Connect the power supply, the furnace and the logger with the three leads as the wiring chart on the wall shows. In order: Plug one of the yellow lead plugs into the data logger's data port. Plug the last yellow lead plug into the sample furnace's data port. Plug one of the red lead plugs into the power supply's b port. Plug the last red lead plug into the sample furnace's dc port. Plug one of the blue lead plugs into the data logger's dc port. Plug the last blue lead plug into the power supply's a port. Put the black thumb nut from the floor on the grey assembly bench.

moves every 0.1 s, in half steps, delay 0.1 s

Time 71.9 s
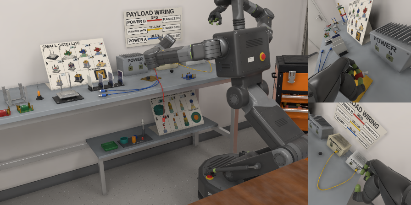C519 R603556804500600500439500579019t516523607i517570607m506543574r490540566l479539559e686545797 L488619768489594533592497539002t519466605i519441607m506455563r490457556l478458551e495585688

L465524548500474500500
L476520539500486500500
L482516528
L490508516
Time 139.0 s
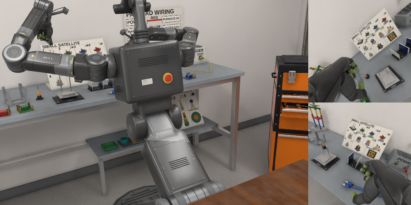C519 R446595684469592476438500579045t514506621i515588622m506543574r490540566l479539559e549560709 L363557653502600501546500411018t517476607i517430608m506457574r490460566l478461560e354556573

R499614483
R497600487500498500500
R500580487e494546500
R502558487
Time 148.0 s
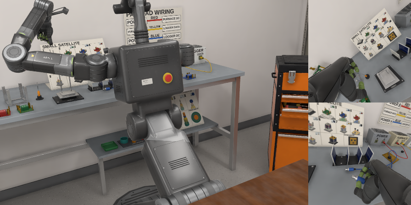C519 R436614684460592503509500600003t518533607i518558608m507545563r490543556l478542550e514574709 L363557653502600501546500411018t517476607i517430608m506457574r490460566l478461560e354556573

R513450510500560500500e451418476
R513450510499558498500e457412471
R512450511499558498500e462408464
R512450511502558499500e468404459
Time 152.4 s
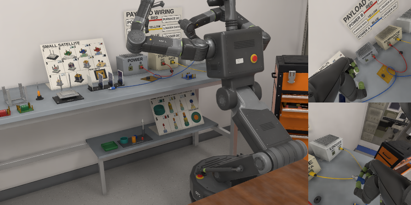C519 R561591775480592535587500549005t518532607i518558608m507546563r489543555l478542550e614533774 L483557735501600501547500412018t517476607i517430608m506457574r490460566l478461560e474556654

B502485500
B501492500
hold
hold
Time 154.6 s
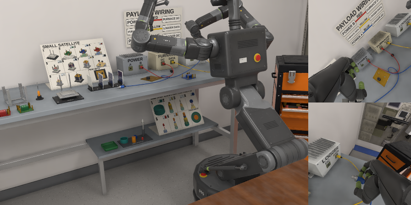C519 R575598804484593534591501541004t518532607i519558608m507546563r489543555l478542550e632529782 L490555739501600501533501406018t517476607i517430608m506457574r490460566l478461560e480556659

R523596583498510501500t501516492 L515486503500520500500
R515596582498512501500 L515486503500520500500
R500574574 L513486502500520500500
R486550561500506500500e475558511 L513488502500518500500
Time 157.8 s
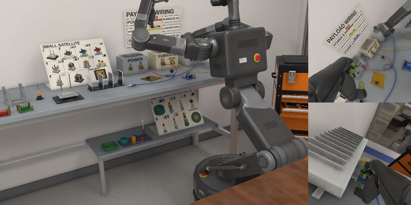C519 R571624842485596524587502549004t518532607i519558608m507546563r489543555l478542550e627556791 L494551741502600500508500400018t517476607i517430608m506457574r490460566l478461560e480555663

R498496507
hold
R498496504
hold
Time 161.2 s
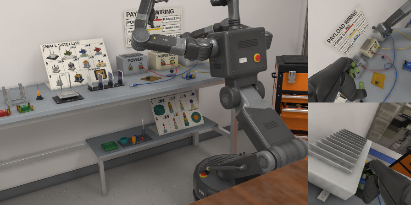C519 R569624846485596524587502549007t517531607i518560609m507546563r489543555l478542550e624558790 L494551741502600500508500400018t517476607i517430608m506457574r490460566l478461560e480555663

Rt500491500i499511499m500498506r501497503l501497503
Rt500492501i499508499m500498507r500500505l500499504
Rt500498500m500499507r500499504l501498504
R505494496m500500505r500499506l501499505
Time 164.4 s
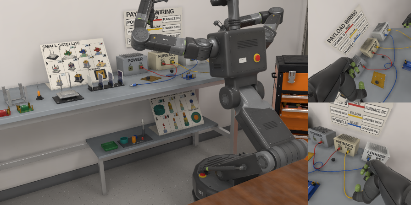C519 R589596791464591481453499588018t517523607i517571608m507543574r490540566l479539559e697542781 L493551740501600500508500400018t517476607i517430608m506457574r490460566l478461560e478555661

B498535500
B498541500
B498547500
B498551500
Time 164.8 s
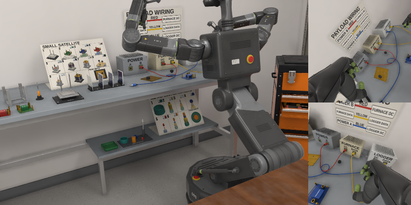C519 R577596783464591481453499588018t517523607i517571608m507543574r490540566l479539559e685542774 L480551733502600500508500400018t517476607i517430608m506457574r490460566l478461560e466555654

B497556500
B497560500
B497564500
B497567500
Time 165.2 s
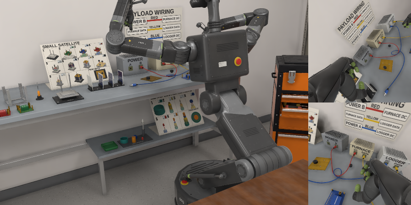C519 R557596772464591481453499588018t517523607i517571608m507543574r490540566l479539559e665542762 L460551721502600500508500400018t517476607i517430608m506457574r490460566l478461560e446555642

B496570500
B496571500
B497571500
B497571500
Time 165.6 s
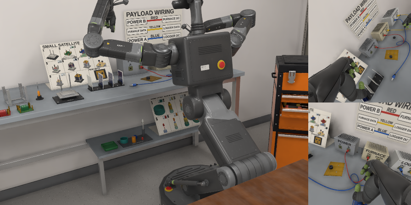C519 R532596757464591481453499588018t517523607i517571608m506543574r490540566l479539559e640542747 L435551706502600500508500400018t517476607i517430608m506457574r490460566l478461560e421555628

B497569499
B497568499
B497565500
B497562501
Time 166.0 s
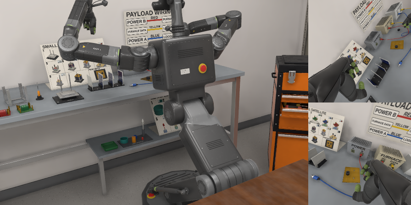C519 R506596742464592482453499588018t517523607i517571608m507543574r490540566l479539559e615542732 L410551691502600500508500400018t517476607i517430608m506457574r490460566l478461560e395555613

B497558500
B497553500
B498547500
B498543500
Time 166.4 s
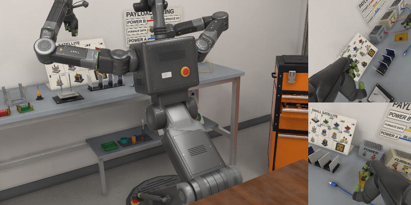C519 R485595729464592482453499588018t517523607i517571608m507543574r490540566l479539559e594542720 L388551678502600500508500400018t517476607i517430608m506457574r490460566l478461560e374555600

B498536499
B498530500
B499523500
B499516500
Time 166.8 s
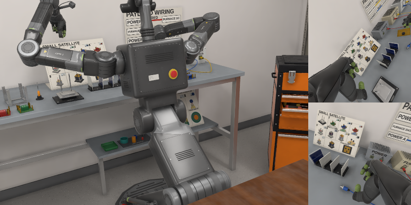C519 R471596721464592482453499588018t517523607i517571608m506543574r490540566l479539559e580542711 L375551670502600500508500400018t517476607i517430608m506457574r490460566l478461560e361555592

B500508500
hold
hold
hold
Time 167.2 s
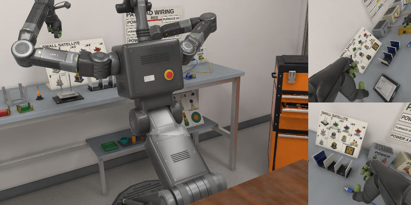C519 R468596719464592482453499588018t517523607i517571608m506543574r490540566l479539559e576542709 L371551668502600500508500400018t517476607i517430608m506457574r490460566l478461560e357555590

hold
hold
R499520496 L502498499
R497546497
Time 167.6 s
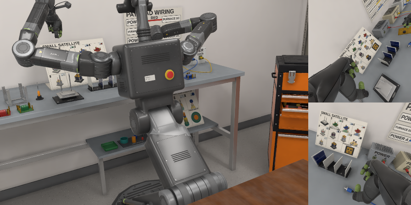C519 R468596719464591482453499588018t517523607i517571608m507543574r490540566l479539559e576542709 L371551668502600500508500400018t517476607i517430608m506457574r490460566l478461560e357555590

R497576497
R496590495
R495600494e471540527
R494596492500502500500e469540529
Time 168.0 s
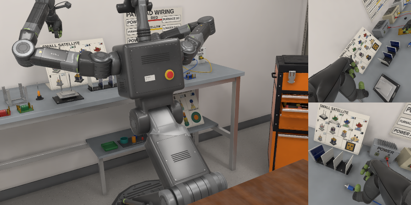C519 R467609718464592481453499588018t517523607i517571608m506543574r490540566l479539559e573548713 L371551668502600500508500400018t517476607i517430608m506457574r490460566l478461560e357555590

R495578494
R496554495
R500526497
R502508499
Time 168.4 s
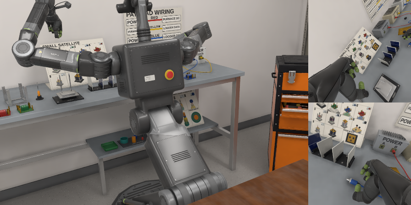C519 R465625717464592481453500588018t517523607i517571608m506543574r490540566l479539559e568556718 L371551668502600500508500400018t517476607i517430608m506457574r490460566l478461560e357555590

hold
hold
hold
R492510494500498500500
R482522489
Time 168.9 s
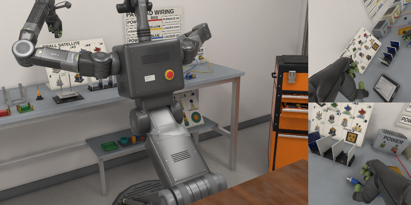C519 R465627717464592482453499588018t517523607i517571608m507543574r490540566l479539559e568557718 L371551668502600500508500400018t517476607i517430608m506457574r490460566l478461560e357555590

R480530488500498497500
R486526493
R493524495
R499522496
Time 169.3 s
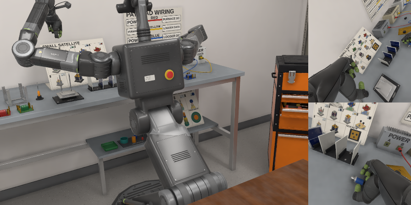C519 R462632716466592481452500588018t517523607i517571608m506543574r490540566l479539559e562559721 L371551668502600500508500400018t517476607i517430608m506457574r490460566l478461560e357555590

R502514499
hold
hold
Rt500503500i500497500
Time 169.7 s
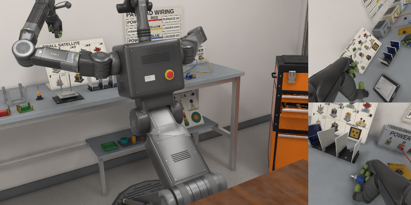C519 R462635716466592481452500588018t517523607i517571608m507543574r490540566l479539559e561562722 L371551668502600500508500400018t517476607i517430608m506457574r490460566l478461560e357555590

Rt501505500i501495500
hold
Ri500495500
Ri500495500
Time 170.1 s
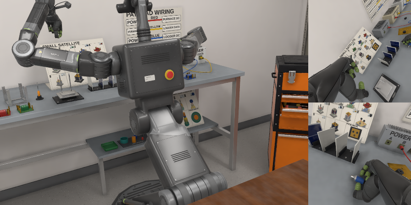C519 R462635716466592481452500588012t518528607i518566608m507543574r490540566l479539559e561562722 L371551668502600500508500400018t517476607i517430608m506457574r490460566l478461560e357555590

Rt500502500i501495500
Rt500503500i501495500
Ri501495500
Rt499498499i500495500
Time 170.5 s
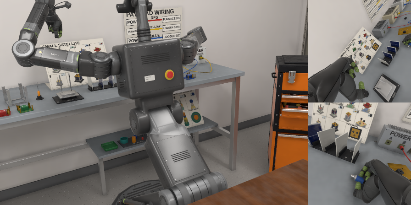C519 R462635716466592481452500588006t518530607i519560608m507543574r490540566l479539559e561562722 L371551668502600500508500400018t517476607i517430608m506457574r490460566l478461560e357555590

Rt500502498i500497498
Rt501510495i501492495m500500498r500500498l500501498
Rt502517492i503488491m500500497r500500497l501500497
Rt502517492i503486491m500500497r500500497l501501497
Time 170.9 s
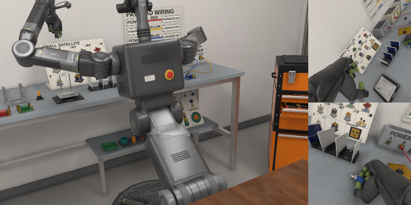C519 R462635716466592481452500588004t518532606i518558607m507543573r490540565l478539558e561562722 L371551668502600500508500400018t517476607i517430608m506457574r490460566l478461560e357555590

Rt502517492i504484490m500500497r500500497l501501497
Rm500500497r500500497
Rm500500497r500500497l500500498
Rm500500497r500501497l500500498
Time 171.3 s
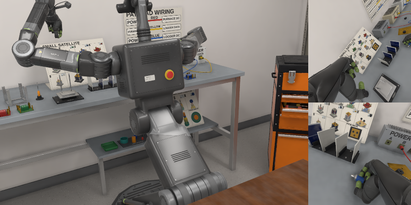C519 R462635716466592481452500588003t518533606i518558607m507543569r490540561l479540555e561562722 L371551668502600500508500400018t517476607i517430608m506457574r490460566l478461560e357555590

hold
Rm500500497r500501497l500501498
hold
R502486499500502500500
R503464500500510500500m500501498r500501499l500501499
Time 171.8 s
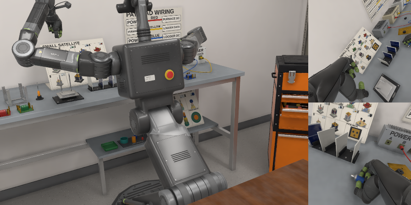C519 R462635716466592481452500588003t518533606i518558607m507543565r490541557l478541552e561562722 L371551668502600500508500400018t517476607i517430608m506457574r490460566l478461560e357555590

R504440507500522500500e499462496
R504430515500536500500e486454496
R504426526500546497500
R503430531500552497500
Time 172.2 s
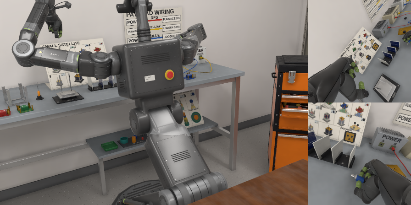C519 R462626717463592486465500594003t518533606i518558607m507544563r490542556l478542551e561556721 L371551668502600500508500400018t517476607i517430608m506457574r490460566l478461560e357555590

R505436540500552497500
R505440549499552498500
R505450559499552498500
R506466566497552497500e459470498
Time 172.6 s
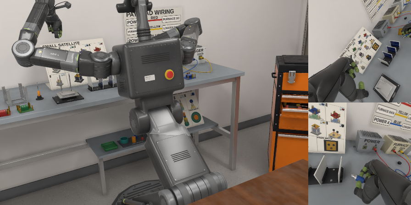C519 R462613726462592499500501600003t518533606i518558607m507544563r490542556l478542551e555548720 L371551668502600500508500400018t517476607i517430608m506457574r490460566l478461560e357555590

R506482571499552496500e457480502
R506494571500552497500
R507506573499552498500
R507516573499552498500
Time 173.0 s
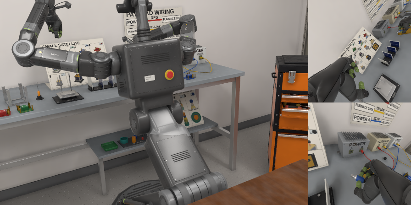C519 R463609740466593511535502594003t518533606i518558607m507544563r490542556l478542551e547544721 L371551668502600500508500400018t517476607i517430608m506457574r490460566l478461560e357555590

R508528572499552498500
R506534566499552498500
R501538562499552498500
R494538560500550500500
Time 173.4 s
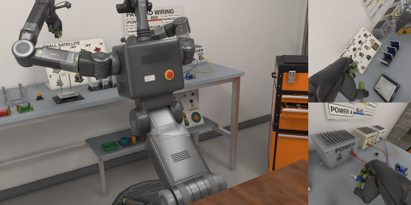C519 R464614755472594521566503575003t518533606i518558607m507544563r490542556l478542551e537548723 L371551668502600500508500400018t517476607i517430608m506457574r490460566l478461560e357555590

R488538557500544500500
R484532553500534500500
R482526544500522500500
R484518537500512500500
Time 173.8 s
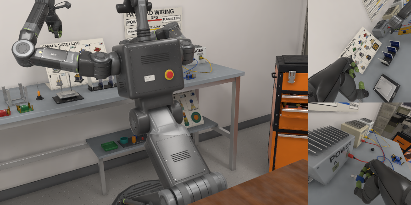C519 R462621767480594527585503552003t518533606i518558607m507544563r490542556l478542551e524555724 L371551668502600500508500400018t517476607i517430608m506457574r490460566l478461560e357555590

R489512525
hold
R503500503
hold
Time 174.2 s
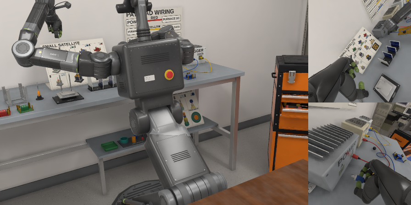C519 R460625773482594528588503547003t518533606i518558607m507544563r490542556l478542551e518559724 L371551668502600500508500400018t517476607i517430608m506457574r490460566l478461560e357555590

hold
R495498510503500500500
R488498520504498502500
R488500526
